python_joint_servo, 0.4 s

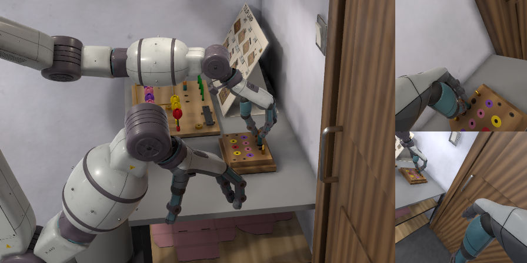R joints 20 0 31 137 15 -112 -22, 469 -376 258, 0 0 -100, 100 0 0, 119, tips 21 -13 152, 30 130 154, 6 130 155. L joints 60 22 -51 64 48 -51 -6, 880 107 93, 8 4 -100, -83 56 -4, 1, tips 21 -47 153, 34 -70 155, 9 -68 154. Torso joints 554. Base. Camera 8 -1395 1068, 36 80 -49, 90 -42 -3
right.servo_j([0.342, -0.002, 0.540, 2.393, 0.260, -1.957, -0.389])
right.gripper.move(0.119)
right.move_thumb(0.021, -0.013, 0.152)
right.move_index(0.030, 0.130, 0.154)
right.move_middle(0.006, 0.130, 0.155)
left.servo_j([1.053, 0.392, -0.890, 1.122, 0.839, -0.882, -0.111])
left.gripper.move(0.001)
left.move_thumb(0.021, -0.047, 0.153)
left.move_index(0.034, -0.070, 0.155)
left.move_middle(0.009, -0.068, 0.154)
torso.move(0.554)
base.move(0.000, 0.000, 0.000)

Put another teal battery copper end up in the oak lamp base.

left.servo_j([1.048, 0.387, -0.891, 1.108, 0.838, -0.870, -0.118])
left.gripper.move(0.000)
left.move_thumb(0.021, -0.055, 0.150)
left.move_index(0.032, -0.064, 0.152)
left.move_middle(0.009, -0.064, 0.152)
